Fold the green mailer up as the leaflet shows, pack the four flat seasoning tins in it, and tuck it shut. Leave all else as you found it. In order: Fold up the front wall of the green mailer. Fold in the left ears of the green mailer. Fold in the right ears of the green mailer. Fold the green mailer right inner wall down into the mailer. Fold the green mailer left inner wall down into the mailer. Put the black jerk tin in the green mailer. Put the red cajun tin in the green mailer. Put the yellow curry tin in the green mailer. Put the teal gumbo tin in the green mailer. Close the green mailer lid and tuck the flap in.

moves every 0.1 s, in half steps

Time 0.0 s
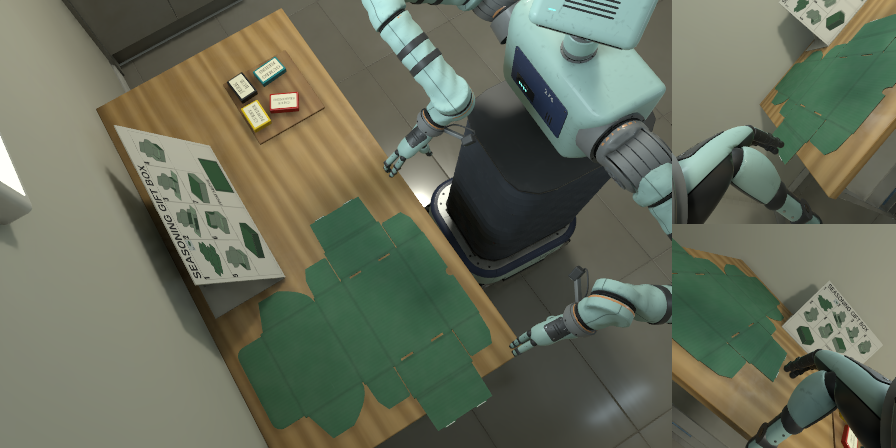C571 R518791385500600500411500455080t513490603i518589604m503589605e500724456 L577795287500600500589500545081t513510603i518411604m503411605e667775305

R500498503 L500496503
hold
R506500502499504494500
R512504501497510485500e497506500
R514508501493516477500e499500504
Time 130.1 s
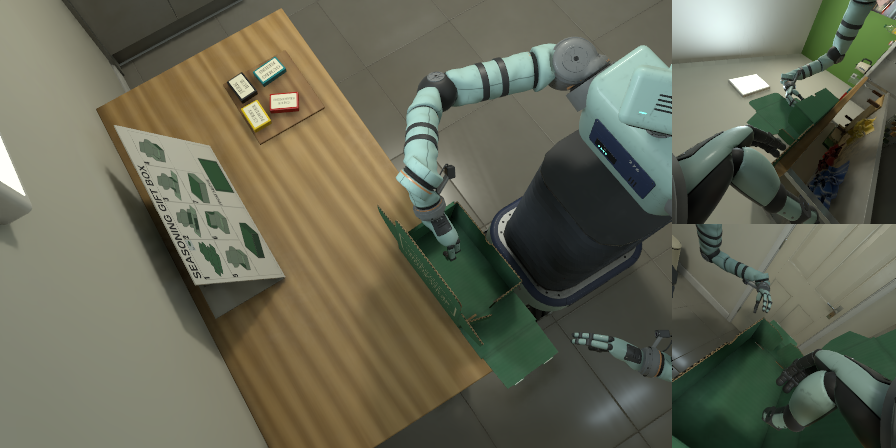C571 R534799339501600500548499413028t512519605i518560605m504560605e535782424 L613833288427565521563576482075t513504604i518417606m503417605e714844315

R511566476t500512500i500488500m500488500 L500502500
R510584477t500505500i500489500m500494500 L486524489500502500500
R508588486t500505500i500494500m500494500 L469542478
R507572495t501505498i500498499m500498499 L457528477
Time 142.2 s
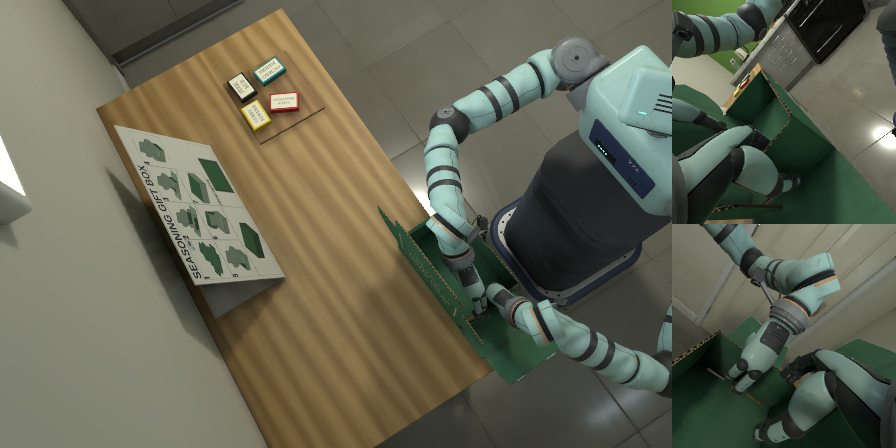C571 R547805311505599490537489408061t513502605i518576605m504576605e541786405 L562821310497600497564499423000t513470604i518459605m504457605e642800269

R500514503
R498512503
R498512503
R499512504
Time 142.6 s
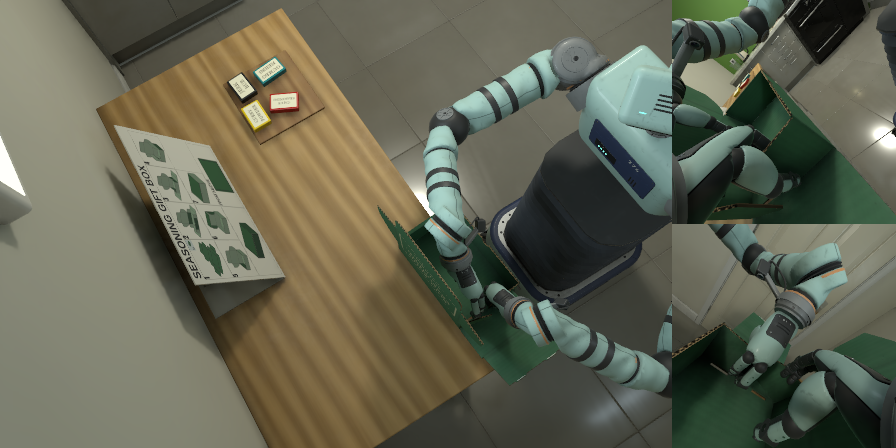C571 R547808311505599490536489408061t513502605i518576605m504576605e541788406 L562821310497600497564499423000t513470604i518459605m504457605e642800269

R499510504
hold
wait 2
R500498503
R499500507
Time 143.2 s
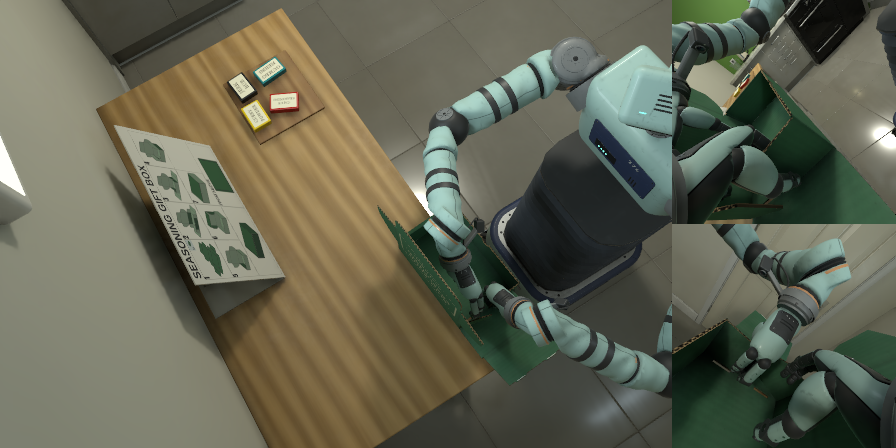C571 R547809312505599490537489408061t513502605i518576605m504576605e541789406 L562821310497600497564499423000t513470604i518459605m504457605e642800269

R498500509
hold
R499500504
R500502503
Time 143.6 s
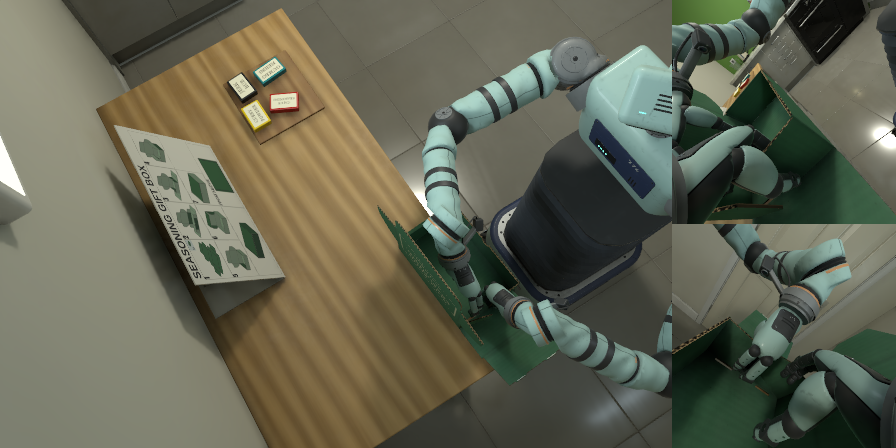C571 R546810313505599490537489408061t513502605i518576605m504576605e541790407 L562821310497600497564499423000t513470604i518459605m504457605e642800269

R502502501
R502504501
hold
R500498503
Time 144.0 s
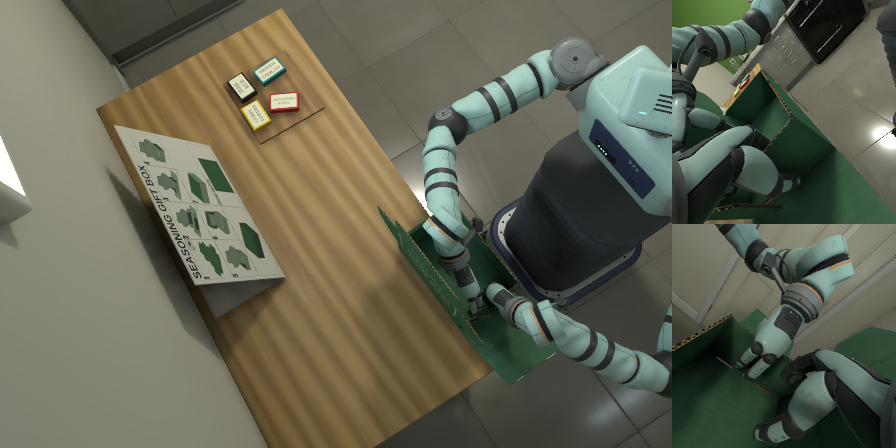C571 R546811312505599490537489408061t513502605i518576605m504576605e541791407 L562821310497600497564499423000t513470604i518459605m504457605e642800269

hold
hold
R502488501
R503476500
R503472500
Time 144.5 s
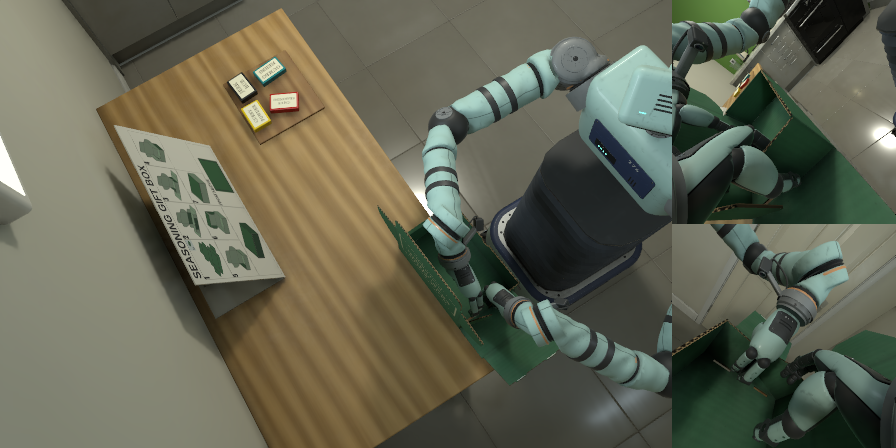C571 R546808312505599490536489408061t513502605i518576605m504576605e541789406 L562821310497600497564499423000t513470604i518459605m504457605e642800269

R504474501
R504474501
R503474500
R503482500
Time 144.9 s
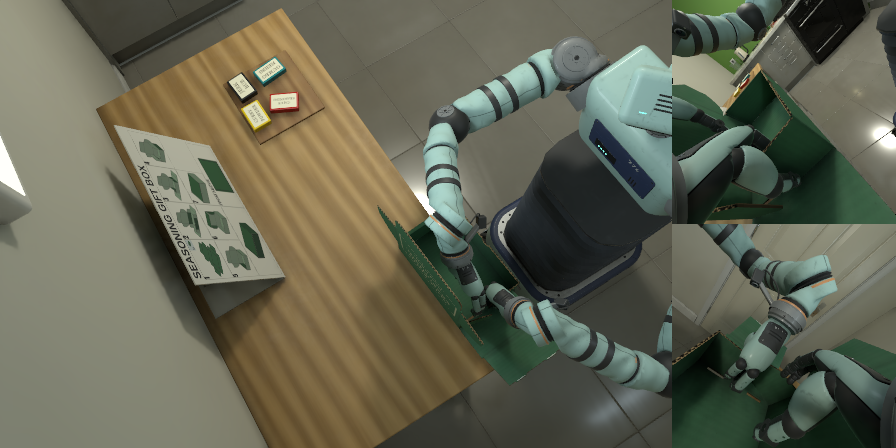C571 R547803312505599490536489408061t513502605i518576605m504576605e541786405 L562821310497600497564499423000t513470604i518459605m504457605e642800269

hold
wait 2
L503506502t504480492i498511495m500507496
L503508502t506468483i497520489m501512493
L503508502t507460474i496526484m501515491
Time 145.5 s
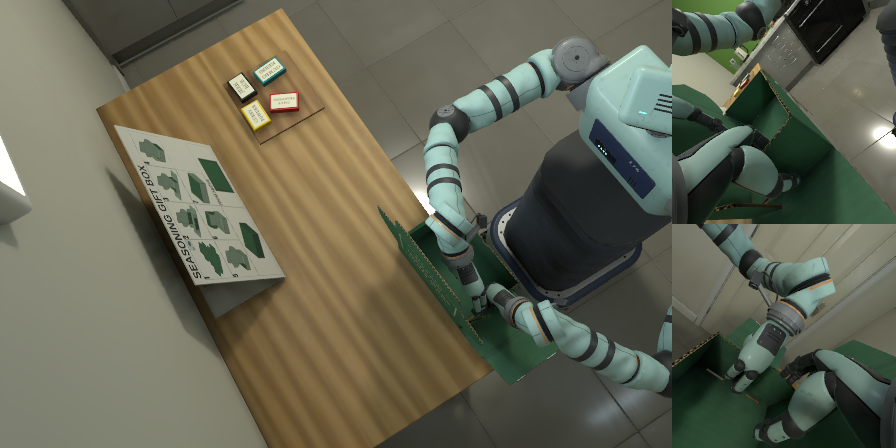C571 R547803312505599490536489408061t513502605i518576605m504576605e541785405 L563822310497600497564500423000t513469604i518460605m503459605e642800269

Lm502514491
Lt508460474
hold
Li497525483
R500496503
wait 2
L502504504t507463476i497523485m501513492
L502502504t506468482i498519489m501510494
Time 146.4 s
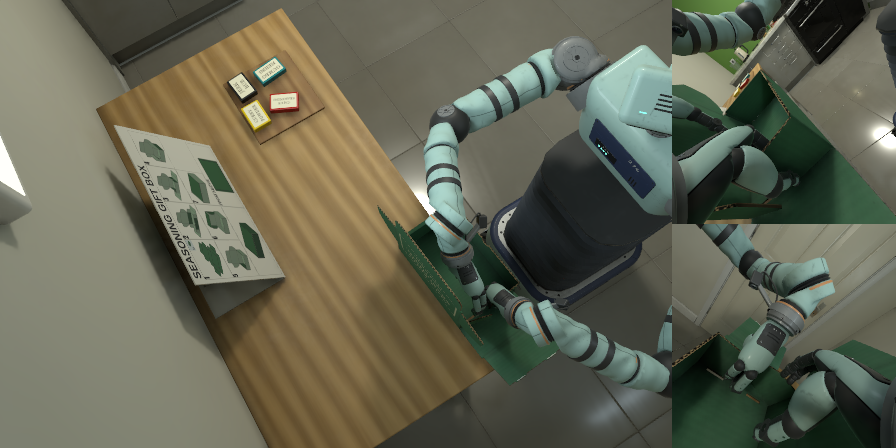C571 R547803312505599490536489408061t513502605i518576605m504576605e541785405 L563822310497600497564500423000t513469604i518460605m503459604e642800269

Lt506472486i498516492m501509495
L502502504t505475488i498515493m500508496
Lt505477490i498514493m500508496
Lt505478491i498513494
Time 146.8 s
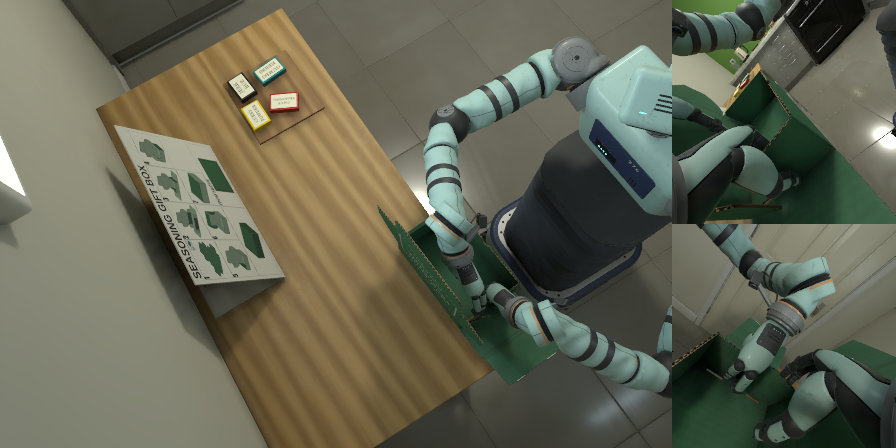C571 R547803312505599490536489408061t513502605i518576605m504576605e541785405 L563822310498600497564499423000t513469604i518460605m502458605e642800269

R502500501 Lt504480492i498511495
R504508498 Lm503507496
R507514495 Lt504480492
R505514497 Lm502506497
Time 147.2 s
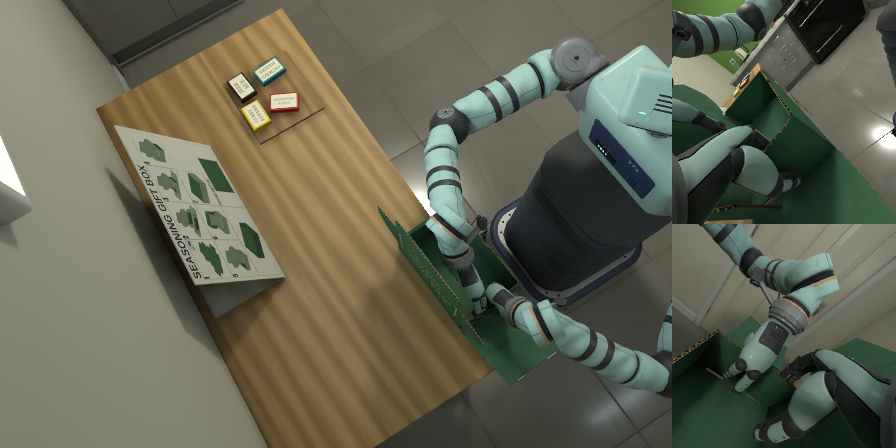C571 R547805311505599490537489408061t513502605i518576605m504576605e541786405 L562822310498600497564499423000t514470605i520461605m504459605e642800269

R502512501 Lt503481493m500504498
R499510504 Lm499503498
R499510504 Lm499504498
R500510503 L503502502
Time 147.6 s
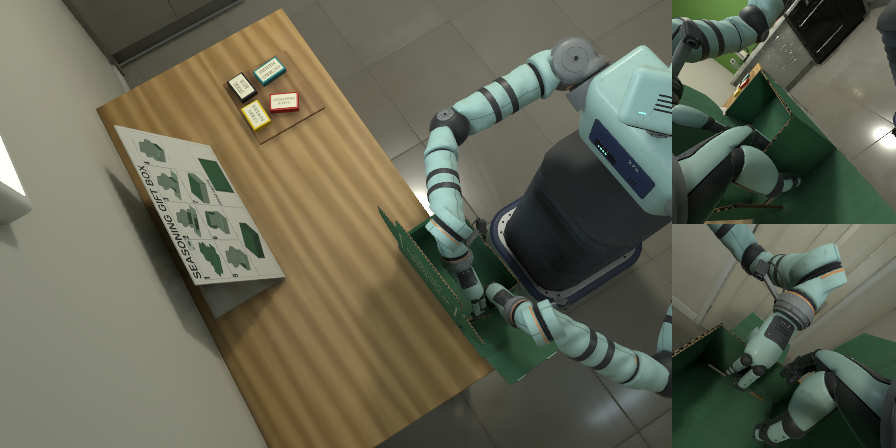C571 R547808311505599490536489408061t513502605i518576605m504576605e541788405 L562822310498600497564499424000t514470605i521461604m504459605e642800269

R500510503
R500510503
R500508503
R502504501
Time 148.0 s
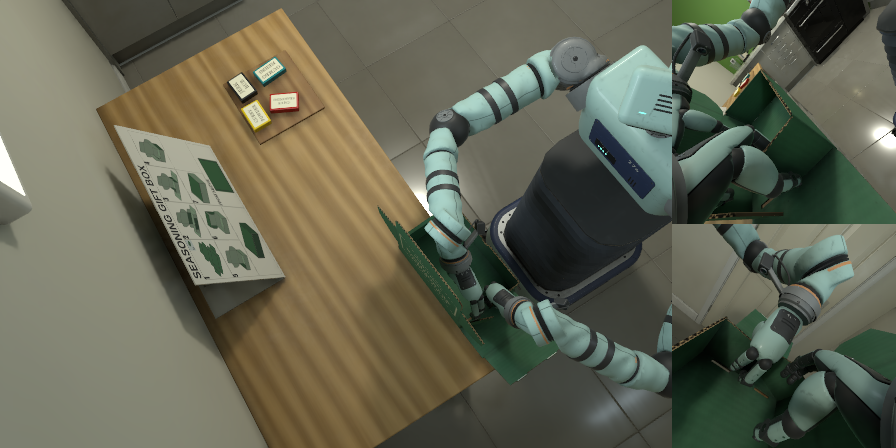C571 R547810311505599490537489408061t513502605i518576605m504576605e542790405 L562822310498600497564499424000t514470605i521461604m503459605e642800269

hold
hold
hold
R501494506
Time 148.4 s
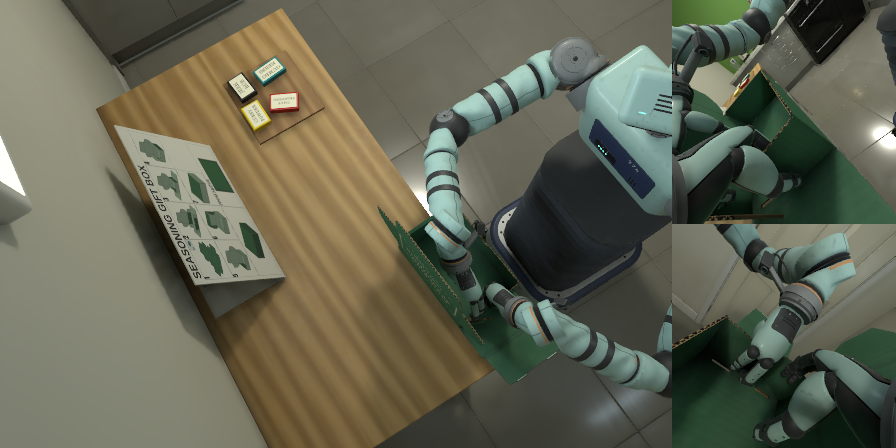C571 R547811311505599490537489408061t513502605i518576605m504576605e542790405 L562822310498600497564499424000t514470605i521461604m503459605e642800269

R499492507
R498492506
R499494504
R499498504
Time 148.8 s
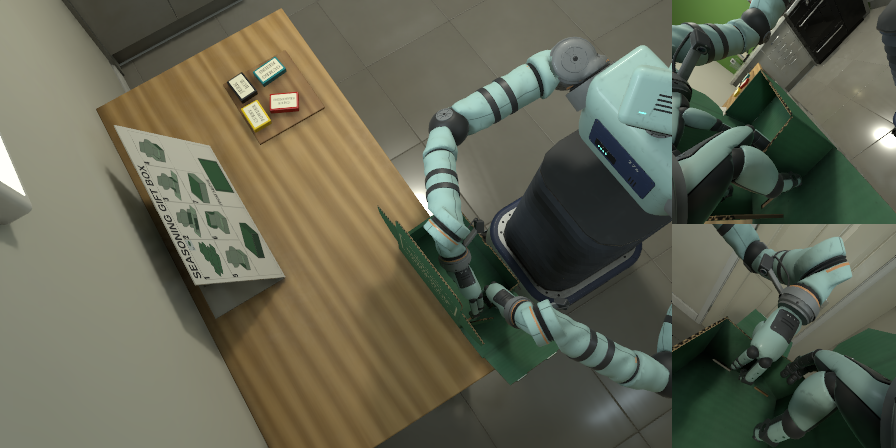C571 R547810312505599490536489408061t513502605i518576605m504576605e541790406 L562822310498600497564499424000t514470605i521461604m503459605e642800269

R500502503
R500504503
R500504503
hold
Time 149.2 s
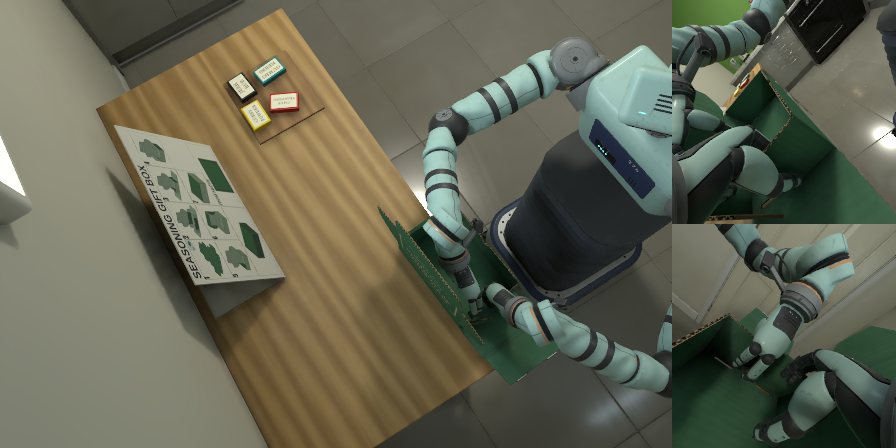C571 R546811312505599490536489408061t513502605i518576605m504576605e541791406 L562822310498600497564499424000t514470605i521461604m503459605e642800269

hold
R503498502
hold
L502498501
hold
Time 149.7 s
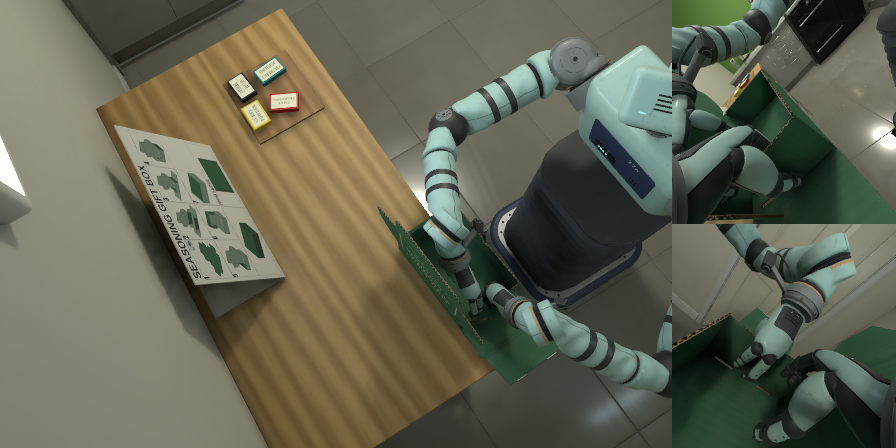C571 R547811312505599490537489408061t513502605i518576605m504576605e541791406 L562821310498600497564499424000t514470605i521461605m503459605e642800269

hold
hold
L502496501t503480492
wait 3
R499496507 Lt503481493
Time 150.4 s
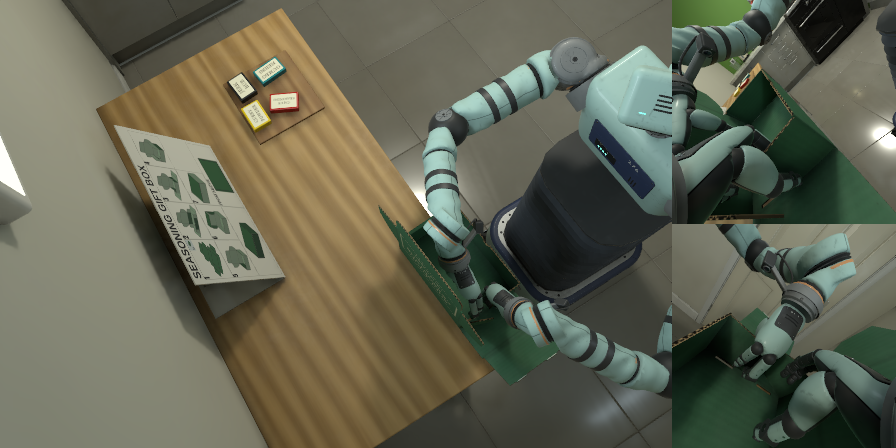C571 R546811312505599490536489408061t513502605i518576605m504576605e541791406 L562821310498600497564499423000t515470605i521461605m503459605e642799269

R486488530t500506500i500494500m500494500 Lt501491497i497505498m500502499
R474484556502498501500t500512500i500489500m500488500 L502492504t500501500i500499500m500499500
R467494571506492502500i500489500m500488500 L501466506
R469510575511486506500t500511500i500489500m500488500 L502436504t500501500i501498501m500498500
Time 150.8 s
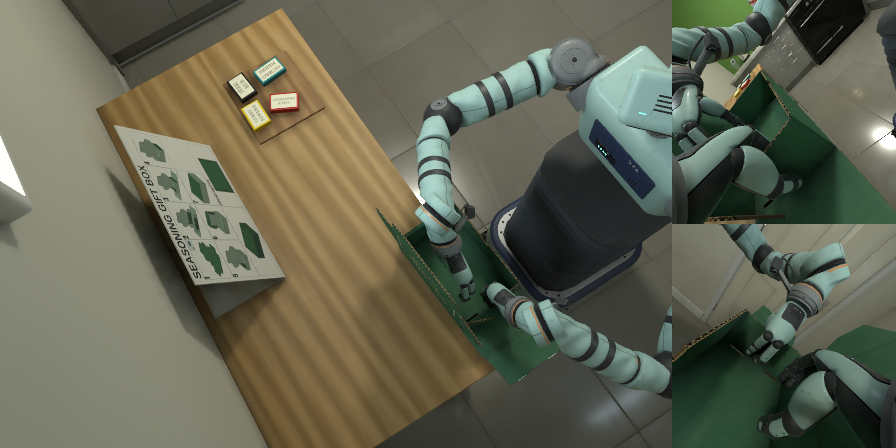C571 R541810322504600492539491408043t513511605i518567606m504567606e538791415 L562819310498600497564500423001t514473605i520461605m503458605e641798269

R474534569513484506500t500510500i500488500m500488500 L503422502t500501500i501497501m500497500
R479550555512484504500t500510500i500487500m500488500 L504420495t500502499i501496501m500496500
R490554533t500510500i500487500m500488500 L512434471506496502500t499508499i501485500m500489500
R497550513t500510500i500493500m500494500 L525454446512492507500t499512499i500477499m500485500
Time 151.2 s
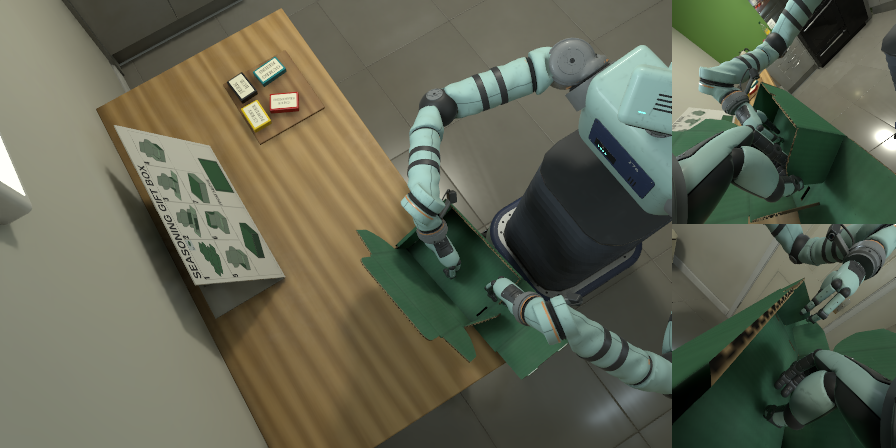C571 R537818333501600499548499412021t512521605i518555606m504554606e537795422 L563804309497600498565500424005t514475605i521459605m503455605e641788267

R503538502t500503499i500498499m500499499 L534476425517490511500t499515500i498476499m500482501
R503526500502500501500t501511497i499491497m500495498 L531496415517488511500t499517500i499480499m500482500
R503526500t503523490i499483493m500490496 L504522417515488510500t499518500i497483500m500481500
R498526499t506535482i499476488m501486494 L476542427511490509500t500518500i498483501m500481500
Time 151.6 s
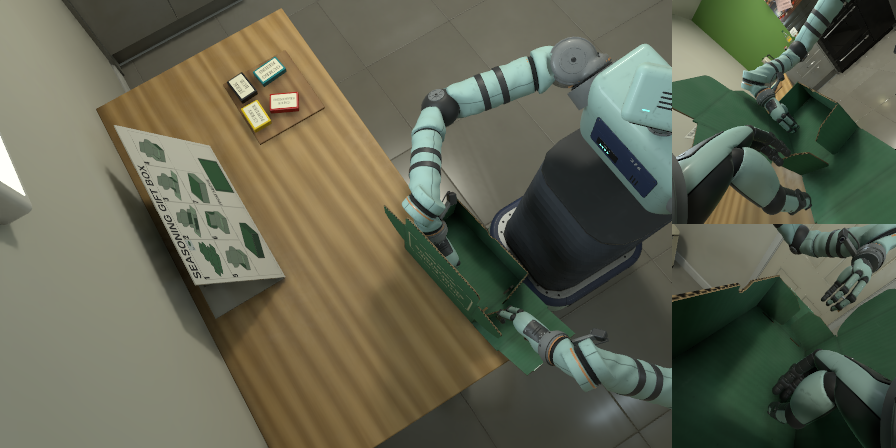C571 R537823334500600500548500412004t510528603i517543603m504546604e537797422 L568801291488599511571516431052t513495605i520430605m503431605e653791264

Rt508537478i499479488m501488494 L466556450506494505500
Rt507526485i499485491m500493497 L469560478503496502500t500505500i499493500
Rt506522488i499488493m499494498 L481540521t500499500m500496500
Rt506520490i499491495m499496499 L489516553m500497499
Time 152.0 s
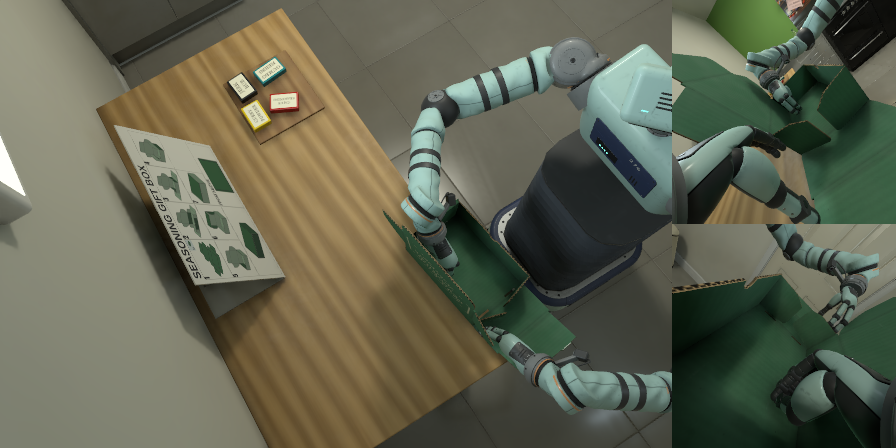C571 R537824334500600500548499412000t510538600i517536601m505541602e537797422 L563812285485598514572521434076t513506605i518417606m504418606e652799266

Rt505516493i500494497m500497499 L479502565
Rt505511496i500497498m500499500 L465500561
Rt504507498i500499500m500500501 L448502553e443510521
R500518500t505505499i501501500m500501501 L443502539m499494500e440508524
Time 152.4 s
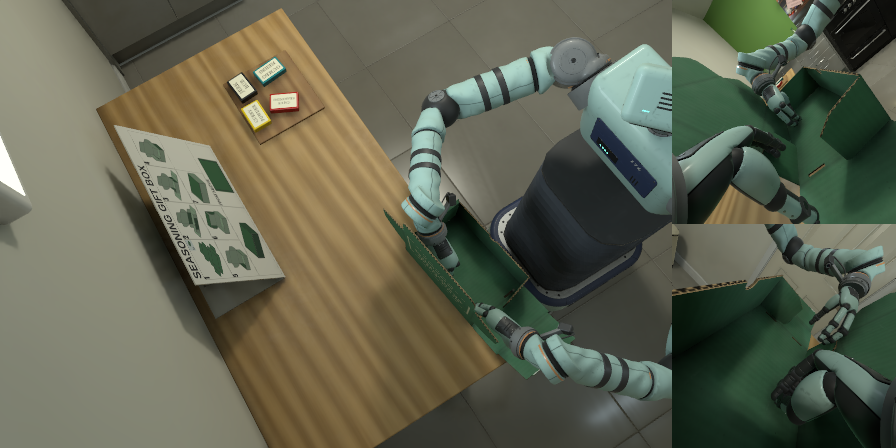C571 R537824334500600499548499412000t510538600i517538601m504542602e537797422 L556814299485598514572520434074t513504605i517417606m505418605e644801268

Rt504503500i500502501 L464500520
Rt504502500m500501501 Lm498494500
Ri500502501 Lm497493500
Ri500501501 L497498500m497492499
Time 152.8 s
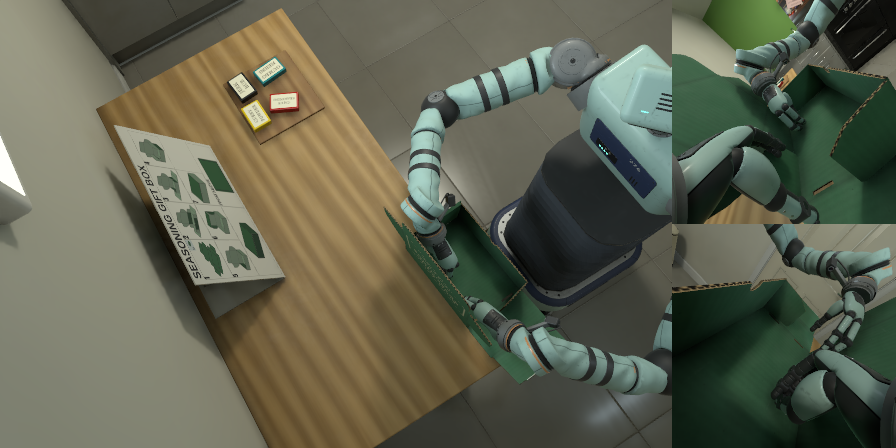C571 R536824333500600499548499412000t509538600i517539602m504543602e537797422 L552814302485598514572521434074t513504605i517417606m506419606e640801270

Rt505504499i500500501m500500501
Rt505506499i500499500m500499501 Lm496492499
Lm496492499
Rt505505499 L502498497m495492498
Rt505503499i500501500m500500501 L530496478m495492498
Rt504501500i500502501m500501501 L560492456m494493498
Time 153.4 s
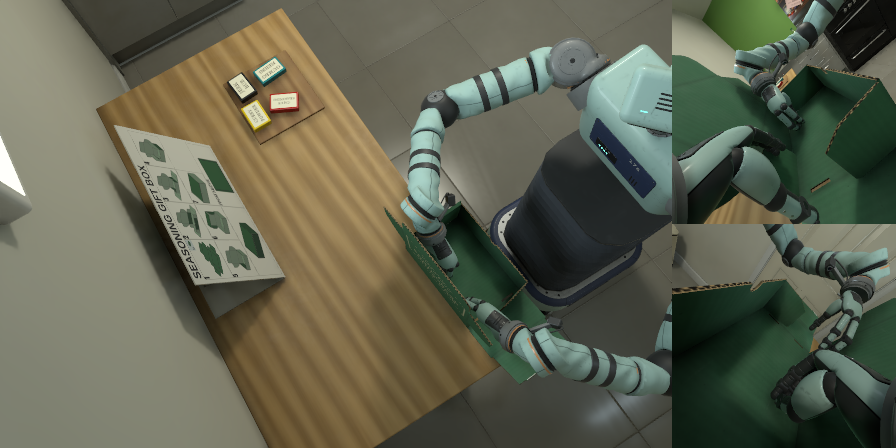C571 R536824334500600499548499412000t509539601i517539602m504543603e537797422 L554814300485598514572520434077t513504605i517417606m503413605e643801269

Rt504500501 L574488439503496502500
L575484427507496508500m499500500
Rt504502500 L580476428511494511500m502504501
Rt504501500 L585472434515492517500m503506501
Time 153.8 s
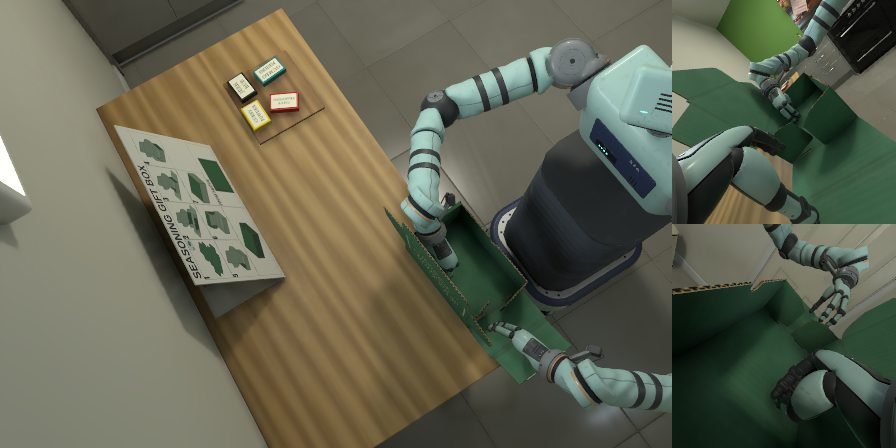C571 R537824334500600499548499412000t509539601i517539602m504544603e537797422 L568811288480597517573526437078t513504605i517417606m500411604e663801264

L588484440517492521500m503505501
L586500446520490523500e600540518
L579518455520488526500
Rt504502500i500501500m500500501 L571534465521488529500
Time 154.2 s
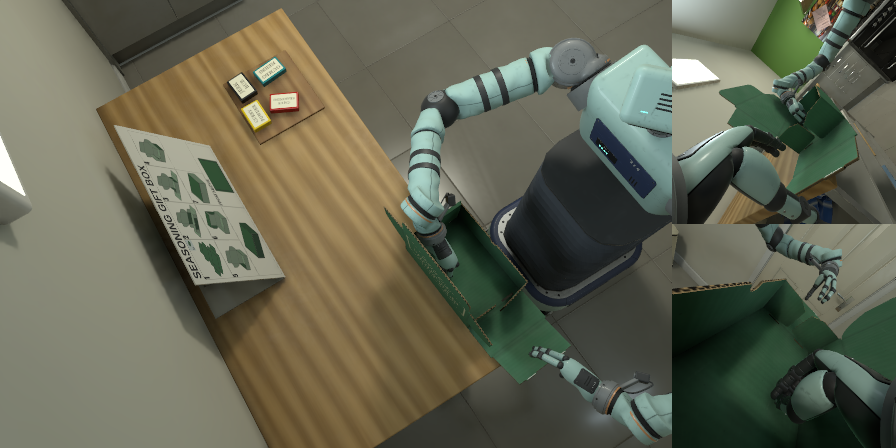C571 R537824334500600499548499412000t509538600i517539602m504543602e537797422 L588810274459587528570550449075t513504605i517417606m503416605e685809268

Rt505503500 L568544469521488529500
L565552472519488528500
Rt505504499i500499500 L556566481516488525500
L543576488514490521500
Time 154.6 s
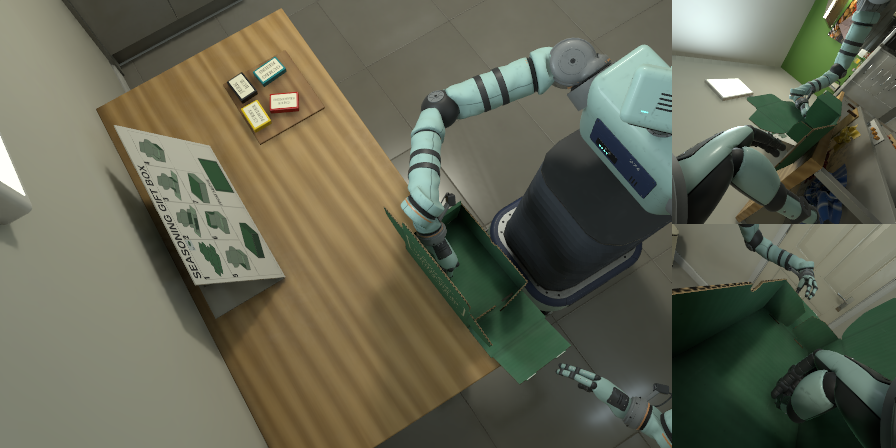C571 R537824334500600499548499412000t509539600i517540602m504544602e537797422 L600819268441573534562569463075t513504605i517417606m503417605e698827281

L519580502510494513500
L496576515
Rt504503500i499500500 L492546514500500500500
L497514508
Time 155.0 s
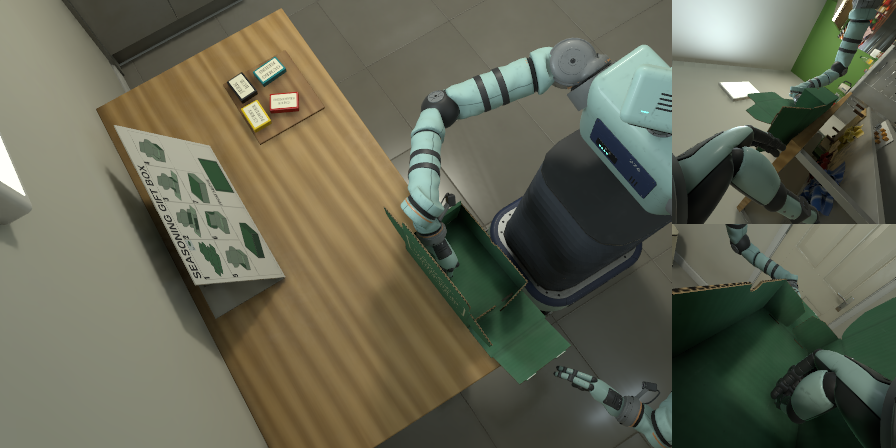C571 R537824333500600499548499412000t509538600i517539602m504543602e537797422 L603836269433565536557576469075t513504605i517417606m503417605e698837290

Rt504502500i500501500
Ri500501501 L500498500
Rt505501500m500501501 L501490498498500499500
Rm500500501 L506452492493504489500
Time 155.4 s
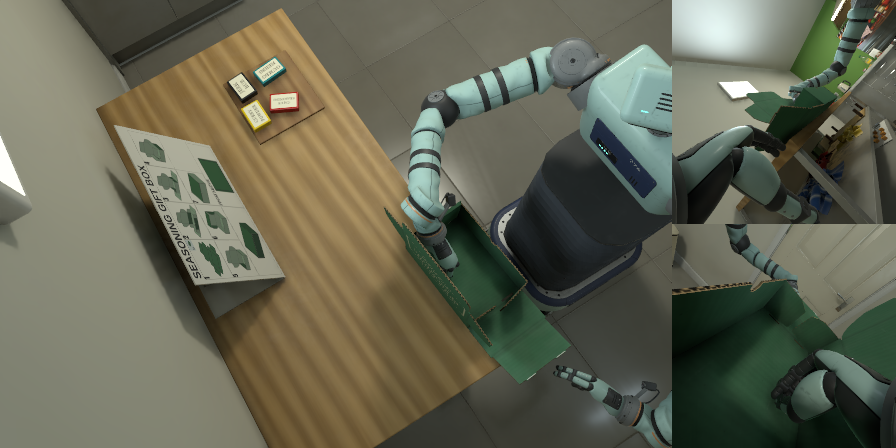C571 R537824334500600499548499412000t509538601i517539602m504543603e537797422 L603836269434566536558575469075t513504605i517417606m503417605e698836290

L511414489487510477500
L512402491484514472500
L505408497483516474500
L485422516483516476500
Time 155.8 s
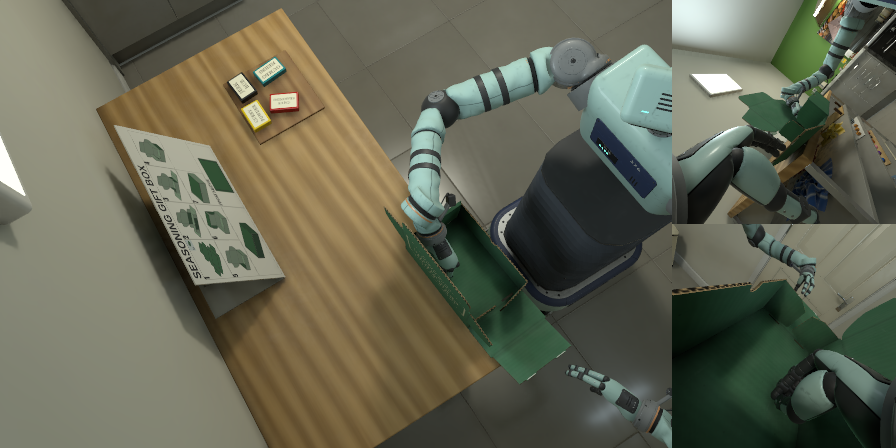C571 R537824333500600499548499412000t509538601i517539602m503543602e537797422 L606817267451581532567559455075t513504605i517417606m503417605e700817276

L466436537481518475500
L456446552481518475500
L452456561482518478500
L451478571480518480500
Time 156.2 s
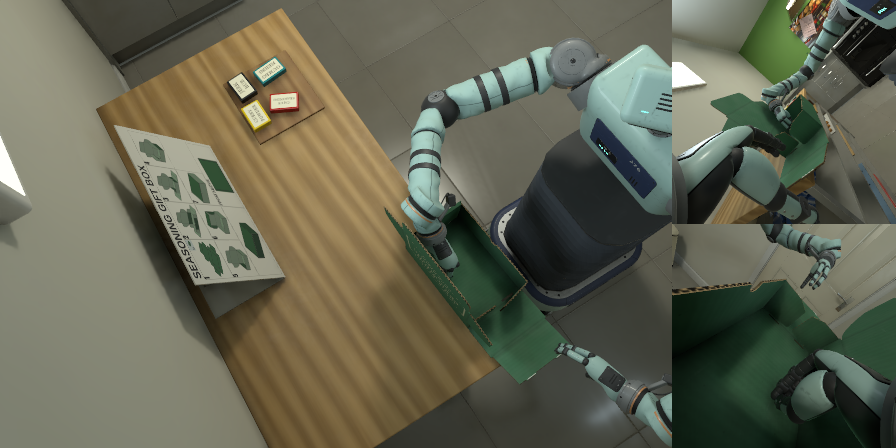C571 R537824333500600499548499412000t509538601i517539602m503543602e537797422 L598806277471592525569539438075t513504605i517417606m503417605e690800266

L452502580480516480500
L454522581484514482500
L454532578487514487500
L447526568491510493500
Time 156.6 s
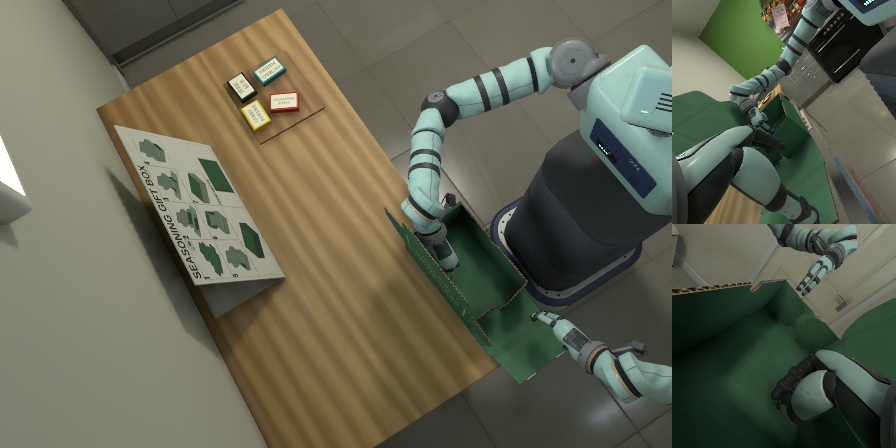C571 R537824333500600499548499412000t509538601i517539602m503543602e537797422 L588810294487598515565520427075t513504605i517417606m503417605e675796263

L439514559494506495500
L445506561
L455504561
L473500540
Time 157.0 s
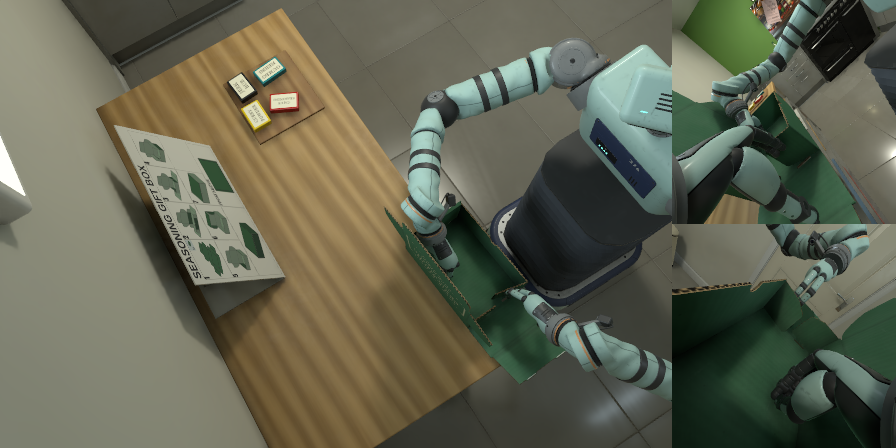C571 R537824333500600499548499412000t509538601i517539602m503543602e537797422 L577813306490599512564516425075t513504605i517417606m503417605e660798264

L494498511
L524498473
L547496443502498504500
L556482429507494508500
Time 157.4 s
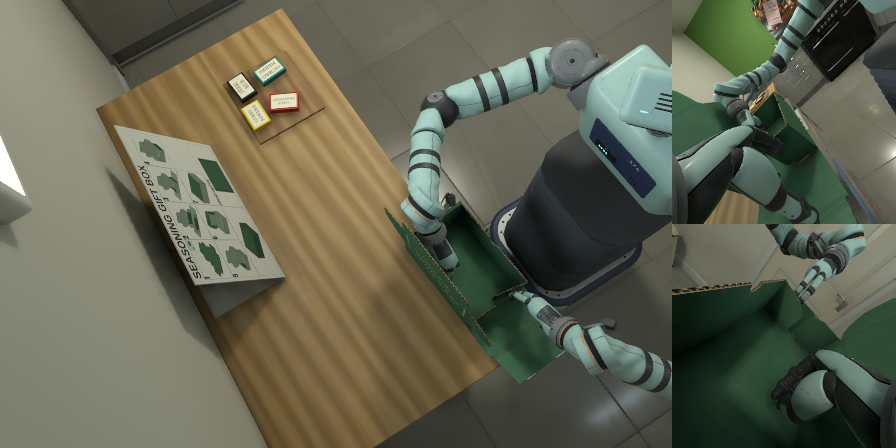C571 R537824333500600499548499412000t509538601i517539602m503543603e537797422 L581813301488598513564517425075t513504605i517417606m503417605e666797263

L554468425513492510500
L555466421516488512500e577496505
L556472419516486515500e580506512
L556490422518486519500e576524519
